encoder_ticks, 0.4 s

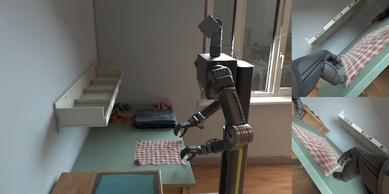R joints -50 10 -6 106 -33 18 30, 234 -147 40, 51 20 -84, 78 31 55, 26, tips 13 20 104, 18 58 105, 3 59 105, -10 59 102, -23 61 92. L joints -13 48 -74 106 -85 -63 118, 232 150 40, 53 -10 -84, -83 15 -54, 26, tips 13 -20 104, 17 -59 105, 3 -58 105, -11 -59 102, -23 -61 92. Torso joints 843. Base. Camera 453 1501 867, 0 -95 -31, -100 0 -2
1478,2164,1981,3249,1669,2256,2393,26,13,20,104,18,58,105,3,59,105,-10,59,102,-23,61,92,1896,2590,1202,3250,1085,1329,3393,26,13,-20,104,17,-59,105,3,-58,105,-11,-59,102,-23,-61,92,843,0,0,2048

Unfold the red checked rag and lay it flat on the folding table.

1474,2164,1983,3250,1669,2258,2392,27,13,20,104,18,58,105,3,59,106,-10,59,102,-23,60,92,1894,2590,1202,3251,1084,1328,3393,27,13,-19,104,17,-59,105,4,-59,105,-10,-59,102,-23,-61,92,843,0,0,2048
